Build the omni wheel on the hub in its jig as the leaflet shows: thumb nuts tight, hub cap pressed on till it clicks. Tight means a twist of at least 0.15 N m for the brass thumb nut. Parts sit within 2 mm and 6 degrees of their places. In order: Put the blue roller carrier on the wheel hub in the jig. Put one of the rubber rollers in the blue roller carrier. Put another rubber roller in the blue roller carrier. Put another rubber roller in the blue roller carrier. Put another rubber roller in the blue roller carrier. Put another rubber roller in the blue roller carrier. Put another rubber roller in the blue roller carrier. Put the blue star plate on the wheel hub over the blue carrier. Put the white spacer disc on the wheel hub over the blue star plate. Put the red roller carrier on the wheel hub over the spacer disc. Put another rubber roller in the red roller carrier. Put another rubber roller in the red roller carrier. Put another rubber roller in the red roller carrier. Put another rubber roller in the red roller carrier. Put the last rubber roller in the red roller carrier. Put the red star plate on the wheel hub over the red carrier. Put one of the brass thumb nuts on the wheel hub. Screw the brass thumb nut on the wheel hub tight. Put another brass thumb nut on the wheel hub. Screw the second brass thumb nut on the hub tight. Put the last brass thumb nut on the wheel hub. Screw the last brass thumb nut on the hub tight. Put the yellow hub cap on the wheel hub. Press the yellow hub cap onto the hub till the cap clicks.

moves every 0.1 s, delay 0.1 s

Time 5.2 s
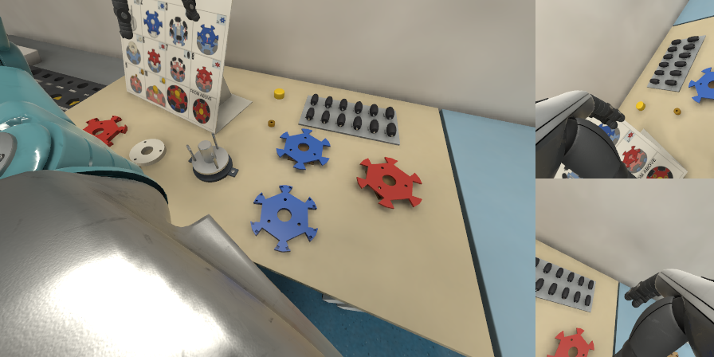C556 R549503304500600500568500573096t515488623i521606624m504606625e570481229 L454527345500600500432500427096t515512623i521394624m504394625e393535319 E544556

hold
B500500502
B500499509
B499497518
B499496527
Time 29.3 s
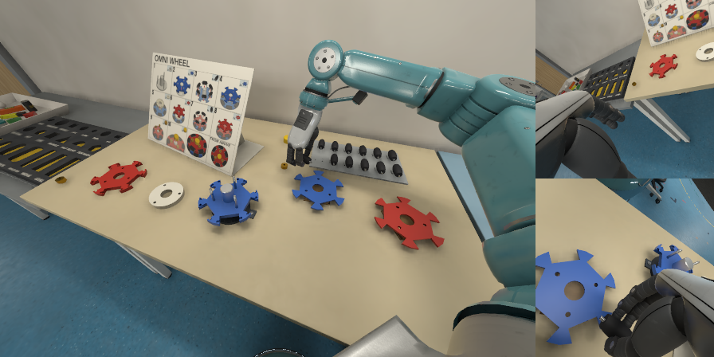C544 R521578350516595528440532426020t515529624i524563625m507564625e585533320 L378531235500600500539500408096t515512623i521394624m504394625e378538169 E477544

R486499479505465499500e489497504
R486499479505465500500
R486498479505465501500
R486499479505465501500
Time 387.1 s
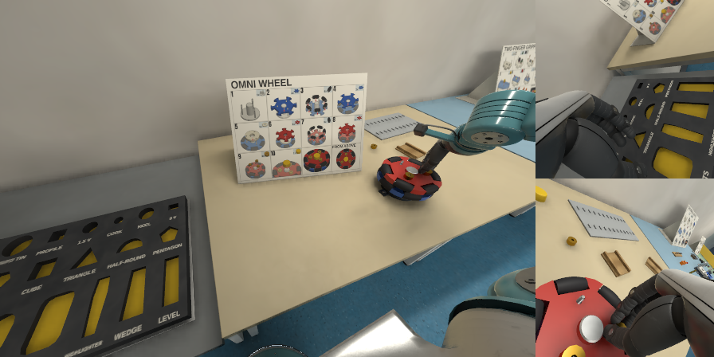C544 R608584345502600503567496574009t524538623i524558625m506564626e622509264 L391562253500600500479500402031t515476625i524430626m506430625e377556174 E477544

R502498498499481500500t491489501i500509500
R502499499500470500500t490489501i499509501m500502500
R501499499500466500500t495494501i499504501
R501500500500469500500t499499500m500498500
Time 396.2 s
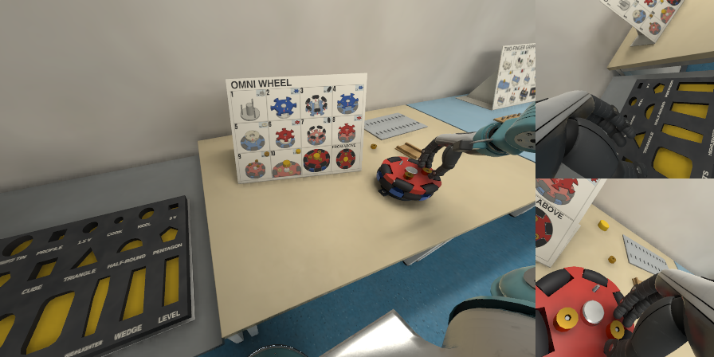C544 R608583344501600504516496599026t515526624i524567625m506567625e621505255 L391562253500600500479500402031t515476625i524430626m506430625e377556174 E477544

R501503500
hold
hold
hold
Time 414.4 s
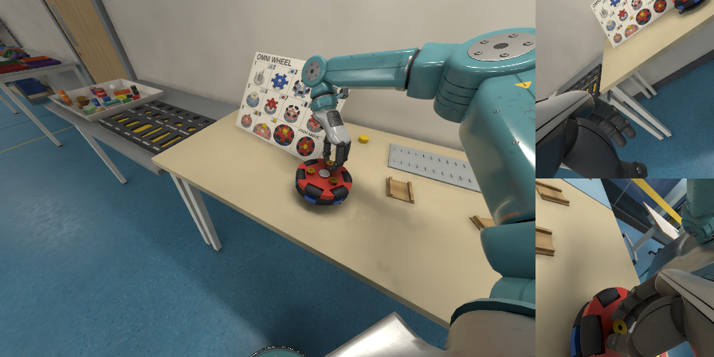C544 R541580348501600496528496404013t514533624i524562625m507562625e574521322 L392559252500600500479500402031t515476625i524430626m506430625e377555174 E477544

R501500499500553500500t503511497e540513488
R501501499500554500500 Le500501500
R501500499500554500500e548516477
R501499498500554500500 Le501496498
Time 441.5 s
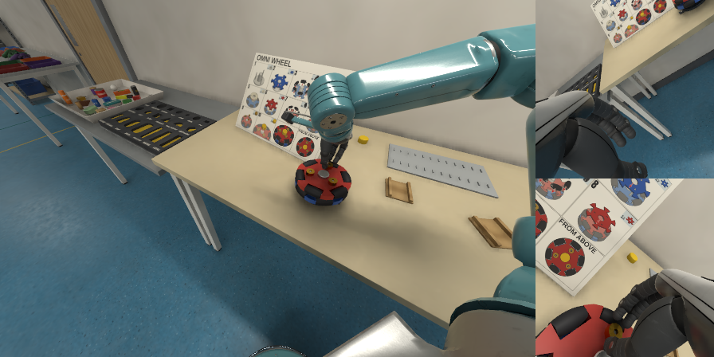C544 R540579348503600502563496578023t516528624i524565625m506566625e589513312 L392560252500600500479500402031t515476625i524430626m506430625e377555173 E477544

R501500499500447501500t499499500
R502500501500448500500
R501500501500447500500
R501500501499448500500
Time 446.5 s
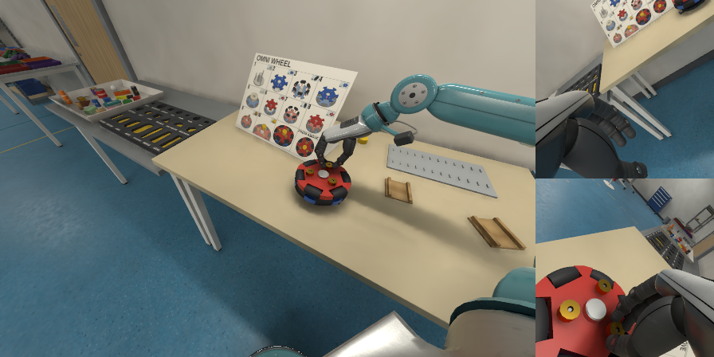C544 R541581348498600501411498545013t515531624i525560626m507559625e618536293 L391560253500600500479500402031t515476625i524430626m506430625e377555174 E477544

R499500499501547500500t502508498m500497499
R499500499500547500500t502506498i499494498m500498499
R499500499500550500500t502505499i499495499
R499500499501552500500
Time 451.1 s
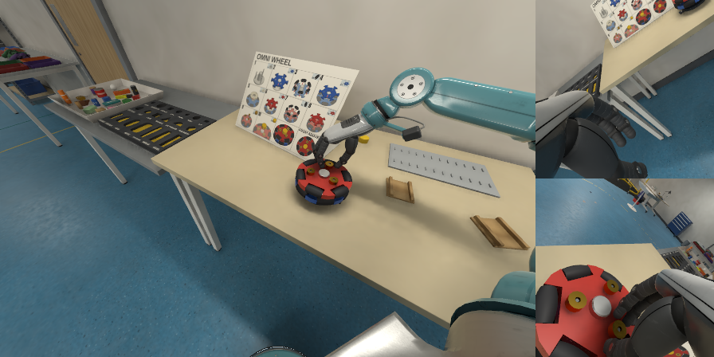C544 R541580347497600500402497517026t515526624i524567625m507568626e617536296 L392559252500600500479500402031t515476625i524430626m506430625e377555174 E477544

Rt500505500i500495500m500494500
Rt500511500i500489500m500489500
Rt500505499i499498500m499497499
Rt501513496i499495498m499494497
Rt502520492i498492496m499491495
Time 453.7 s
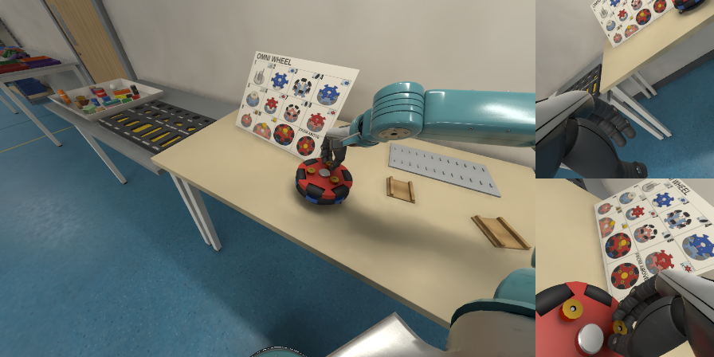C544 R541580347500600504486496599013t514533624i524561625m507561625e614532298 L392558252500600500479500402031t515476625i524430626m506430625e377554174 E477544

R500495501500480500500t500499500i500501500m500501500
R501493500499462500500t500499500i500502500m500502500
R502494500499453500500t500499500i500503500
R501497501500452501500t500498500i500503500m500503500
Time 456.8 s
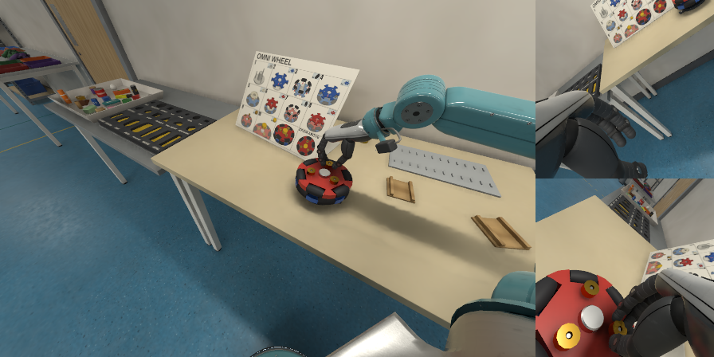C544 R541580347498600503432496573012t512534623i524561625m506561625e620539291 L392558252500600500479500402031t515476625i524430626m506430625e377554174 E477544

R500500501500528500500t508522491
R500500501500527500500t509521492i498491497m499491496
R499500500500525500500e489488514 Le500501499
R498500500500520500500t510522492i498490496
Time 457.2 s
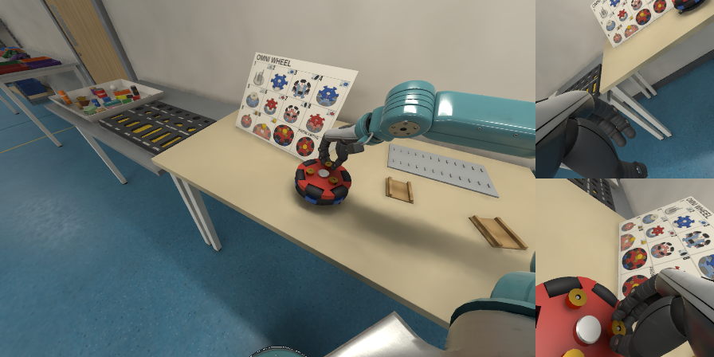C544 R541581348499600504465496594011t511534623i524561625m506560624e617537295 L392559252500600500479500402031t515476625i524430626m506430625e376555174 E477544

R499500500500514500500i498489496
R499500500500507500500t513522492
hold
hold
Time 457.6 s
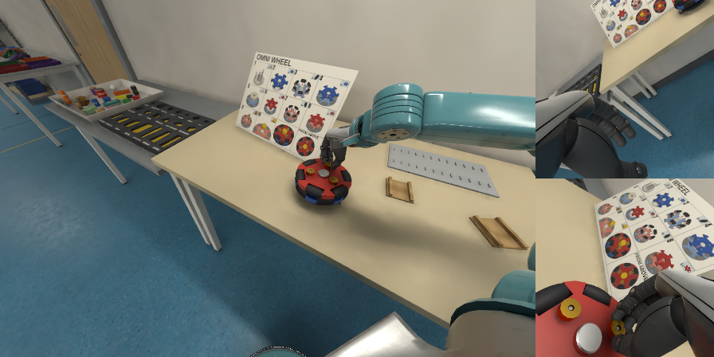C544 R541581348500600504485496599009t509535623i525560625m506559624e614534298 L392559252500600500479500402031t515476625i524430626m506430625e377555173 E477544

Rt512519493i497490496m500494497
R498499500t505508498i499496499m500498499
R498498500t500499500i500501500m500501500
R499497500t500499500i500501500m500501500
R499494500t501498500i500502500m500502500
R499490499t501498500i500502500m500502500
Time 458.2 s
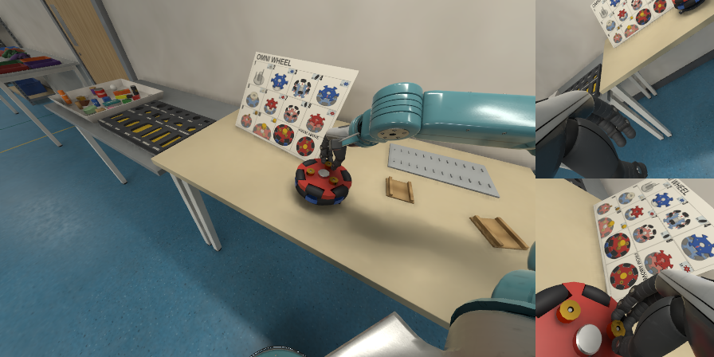C544 R541581348500600504486496599012t508533623i525561625m506560624e614533298 L392559252500600500479500402031t515476625i524430626m506430625e377555173 E477544

R499485499t502496500i500504500m500504500
R502484502499501500500t503489501i500510501m500511501
R514489513499505500500t504485501i499515500m500516501
R528497525499510500500t504484501i499515500m500516501
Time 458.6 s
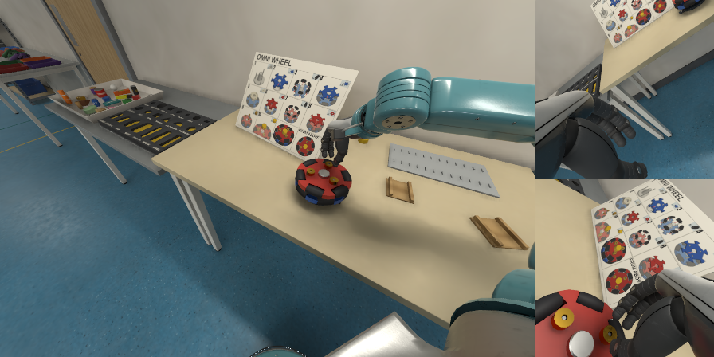C544 R540576348500600504486496599019t509530623i525565625m506563624e614532298 L392559252500600500479500402031t515476625i524430626m506430625e377555173 E477544

R540502536499517500500t503489500i499509500
R546504543500523500500
R549504545500527500500t501498500e496496504 Le500500499
R549505546499528500500t501499500 Le499503503
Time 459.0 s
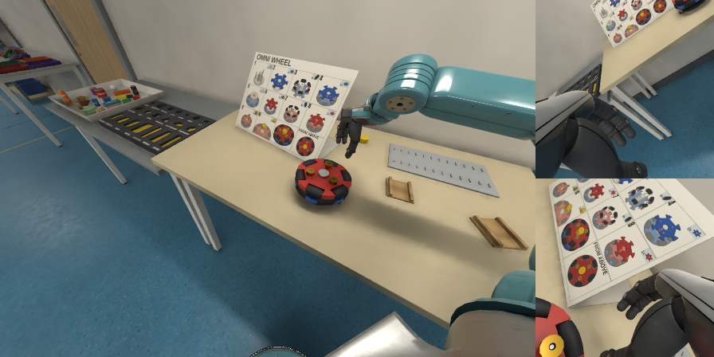C544 R553575359500600502504498600052t514513624i524581625m506580625e615534297 L392559252500600500479500402031t515476625i524430626m506430625e377555173 E477544

R549504546500525500500
R550506546500520499500
R550505546500512499500e489495511
R548506547e488495512
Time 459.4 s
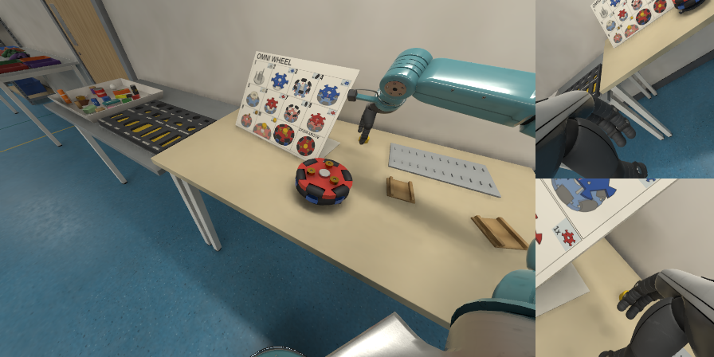C544 R576576380500600501542499591054t515512624i524581625m506581625e612531300 L392559252500600500479500402031t515476625i524430626m506430625e377555174 E477544

R541508548e482496517
R533511548e474499522
R518512543e469501526
R505513534
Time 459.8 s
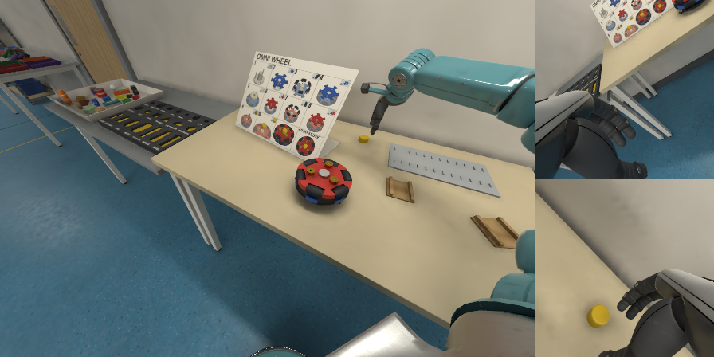C544 R593580400500600500546500589054t515512624i524581625m506581625e604530308 L392559252500600500479500402031t515476625i524430626m506430625e376555174 E477544

R499509520
hold
R499500502
R499500500501500500500
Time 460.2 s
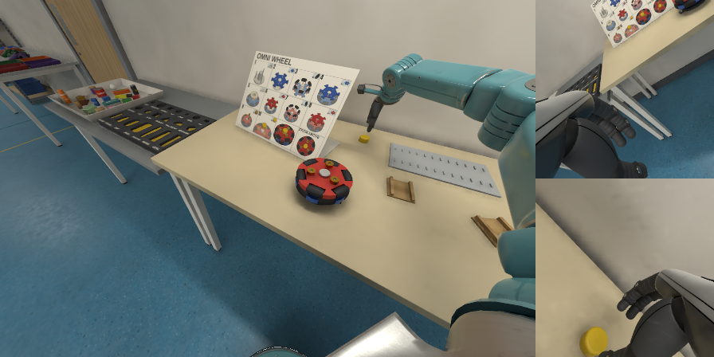C544 R594583409501600500546499589054t515512624i524581625m506581625e595531315 L392558252500600500479500402031t515476625i524430626m506430625e377555174 E477544

hold
hold
R501511500e503509500 Le498503503
R501522501501499500500
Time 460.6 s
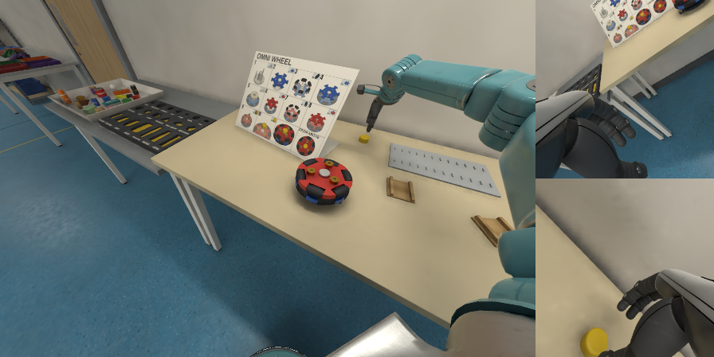C544 R594583409501600501546499589054t515512624i524581625m506581625e596531314 L392559252500600500479500402031t515476625i524430626m506430625e376555174 E477544

R501527501
R501522501
R501519499
R500516500
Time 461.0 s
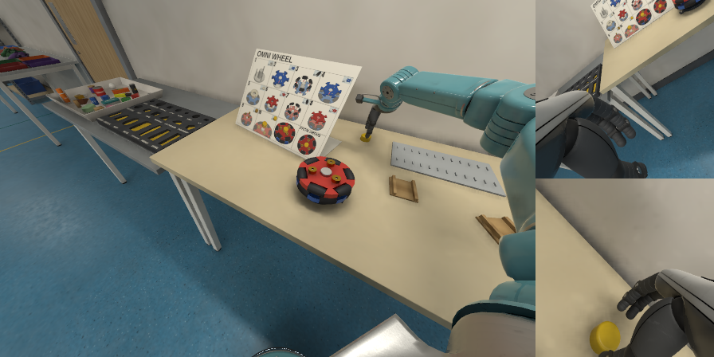C544 R595590408501600502545498589054t515512624i524581625m506581625e597534314 L392556251500600500479500402031t515476625i524430626m506430625e376554174 E477544

R500509501
R500503500
hold
hold
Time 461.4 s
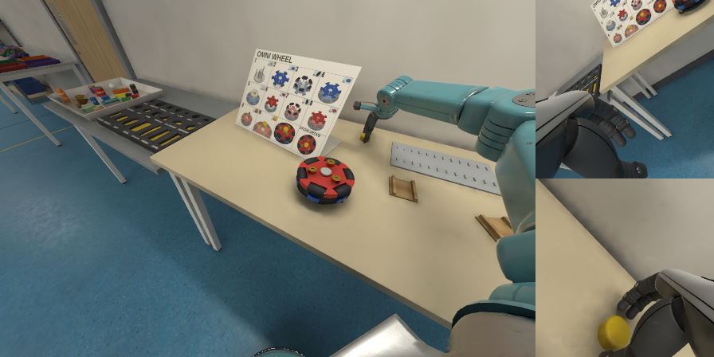C544 R595595408501600502545498589054t515512624i524581625m506581625e597536314 L392557251500600500479500402031t515476625i524430626m506430625e376554174 E477544

hold
Rt500506500i500494500m500494500
Rt500512500i500489500m500489500
Rt500512500i500488500m500488500
Rt500511500i500489500m500489500
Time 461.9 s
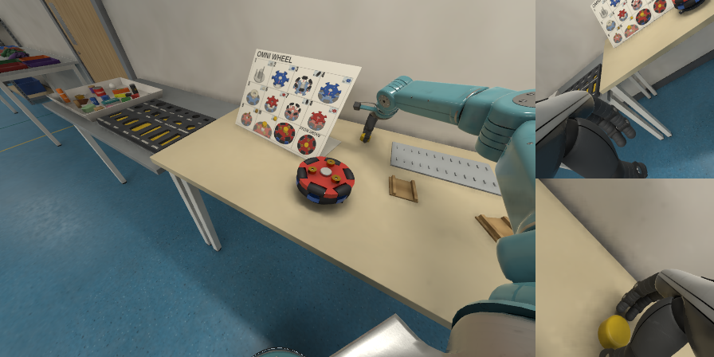C544 R595595408501600502545498589044t515517624i524576626m506576625e597536314 L392557251500600500479500402031t515476625i524430626m506430625e376554174 E477544

Rt500507500i500494500m500495500
Rt500499500i500499500m500499500
Rt501505499i499497499m500498499
Rt501510497i499495498m500495497
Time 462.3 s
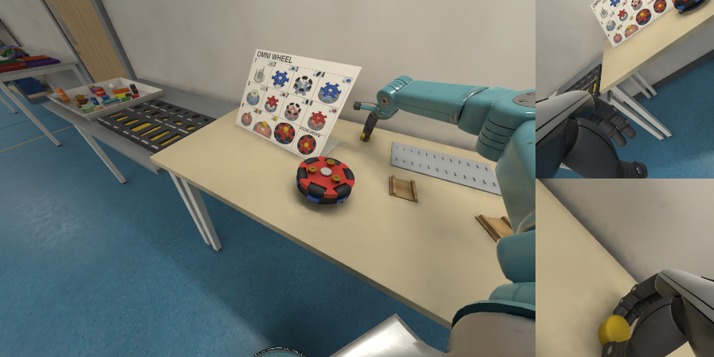C544 R595595408501600502545498589031t515522625i524569626m506569626e597536314 L392557251500600500479500402031t515476625i524430626m506430625e376554174 E477544

R500494500t501513497i499494498
R500483499t501514497i499492498m500493498
R501470495
R502460488
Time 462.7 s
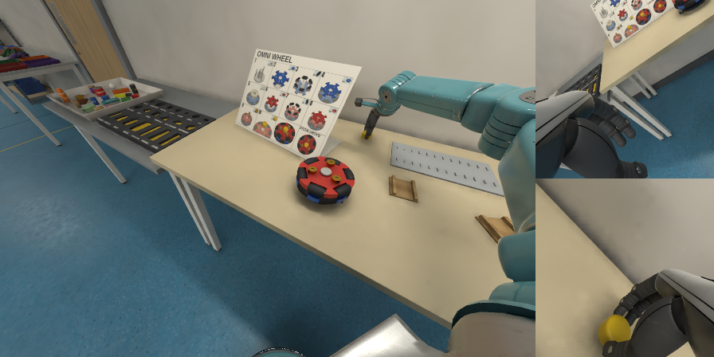C544 R595590408501600502545498589029t515524624i524568625m506568625e597535314 L392557251500600500479500402031t515476625i524430626m506430625e376554174 E477544

R498461476500501500500e522484481
R489471462
R477483454500502500500
R467491455499502500500
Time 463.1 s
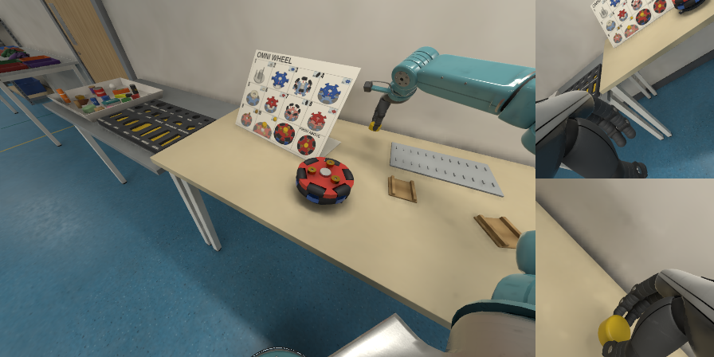C544 R592577397501600503546497589029t515523624i524567625m506567625e606530306 L392557251500600500479500402031t515476625i524430626m506430625e376554174 E477544

R460493458499502500500
R457494458
R457495458499502500500
R457495459e496492501
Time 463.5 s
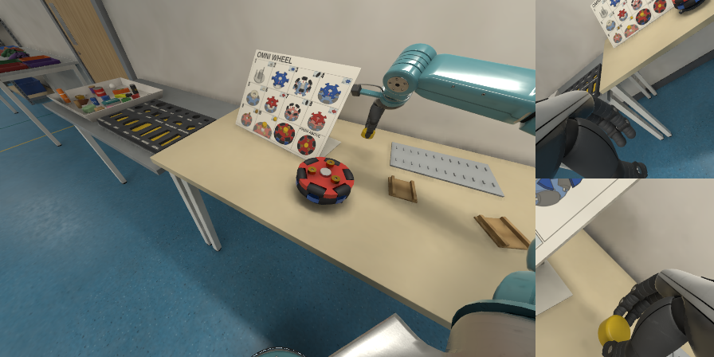C544 R576574379501600503548497587029t515523624i524567625m506567625e612531300 L392557251500600500479500402031t515476625i524430626m506430625e376554174 E477544

R456495459499502501500
R456495458498502501500
R456495458498502500500
R456497458e482483514
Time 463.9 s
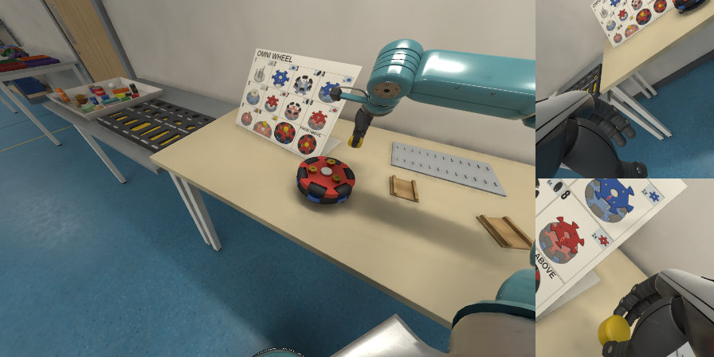C544 R559570361501600503551497586029t515523624i524567625m506567625e610527301 L392556251500600500479500402031t515476625i524430626m506430625e376553174 E477544

R457499460499501500500e477480515
R459500462499502501500e474480516
R465503467e473483515
R473505474
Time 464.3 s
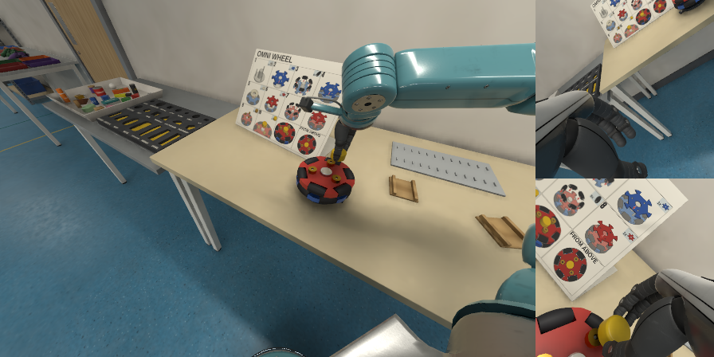C544 R542570345501600503553497585029t515523624i524567625m506567625e602520307 L392556251500600500479500402031t515476625i524430626m506430625e376554174 E477544

R483505484
R492503493499500500500
hold
hold
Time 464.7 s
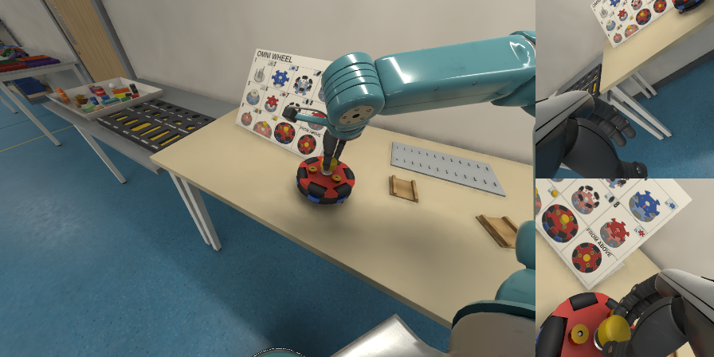C544 R536571339501600502553497585029t515523624i524567625m506567625e595517310 L392556251500600500479500402031t515476625i524430626m506430625e376553174 E477544

hold
R500503500499500500500e500506501 Le498504504
R500506500498500501500
R499506501
R499503500
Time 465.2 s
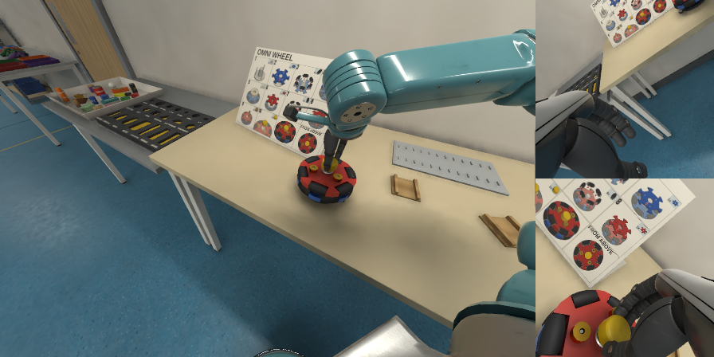C544 R537571338501600500553499585029t515523624i524567625m506567625e595517310 L393555250500600500479500402031t515476625i524430626m506430625e376553174 E477544

R500503499
R500504500
R500504500
R500504500
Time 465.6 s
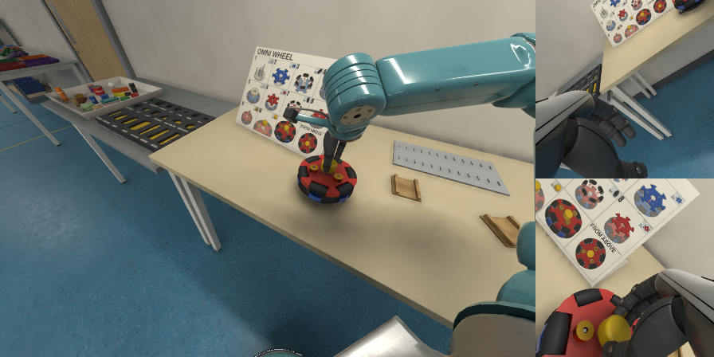C544 R536572338500600500553500585029t515523624i524567625m506567625e595517310 L393554250500600500479500402031t515476625i524430626m506430625e376553174 E477544

R500503500
R500503500
hold
R500501500
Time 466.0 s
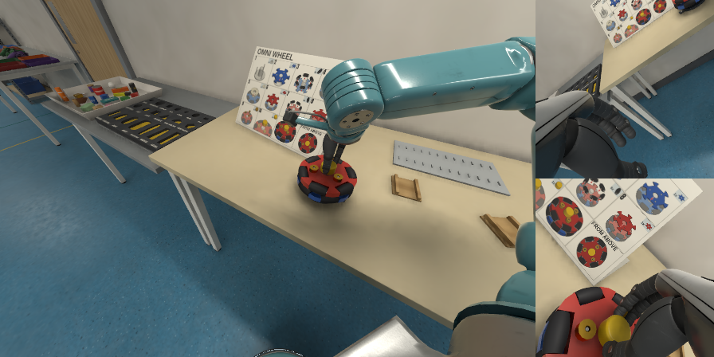C544 R536573338500600500553500585029t515524624i524567625m506567625e595518311 L393554250500600500479500402031t515476625i524430626m506430625e376553174 E477544

hold
hold
R500499500502500499500t501507499i500497499m500497499
R500499500503500498500t500501500i500499500m500499500
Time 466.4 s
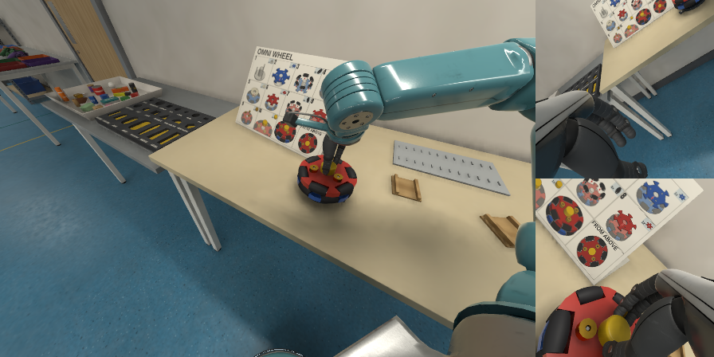C544 R536574338500600500553500585029t515523624i524567625m506567625e595518311 L393554250500600500479500402031t515476625i524430626m506430625e376553174 E477544

R500498500t500499500i500501500m500501500
Rt500499500i500502500m500502500
Rt500498500i500503500m500503500
R500498500t500498500i500503500m500503500
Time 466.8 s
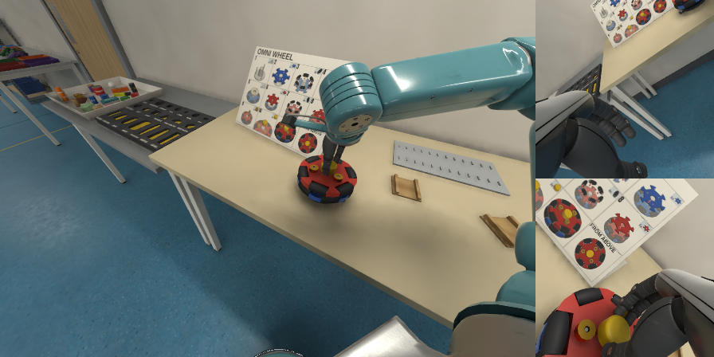C544 R537573338502600503553496585033t515521624i524569625m506569625e594517311 L393554250500600500479500402031t515476625i524430626m506430625e376553174 E477544

R500496500t500497500i500504500m500504500
R500494500t500499500
R500492500
R500491500m500501500
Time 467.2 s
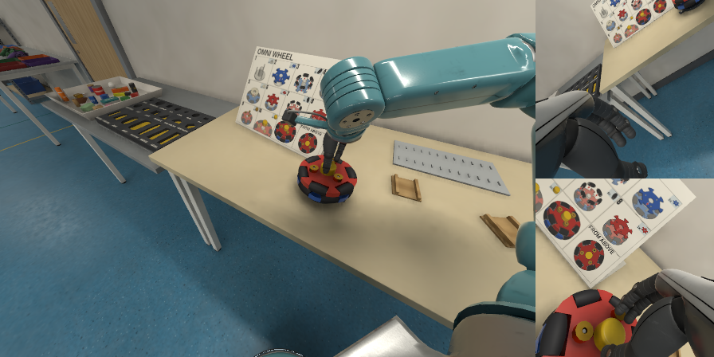C544 R537571338502600503553497585039t515519624i524573625m506573626e595517311 L393554250500600500479500402031t515476625i524430626m506430625e376553174 E477544

R500494499
hold
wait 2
Rt500506500i499494500m500494500
Rt500512500i499489500m500488500
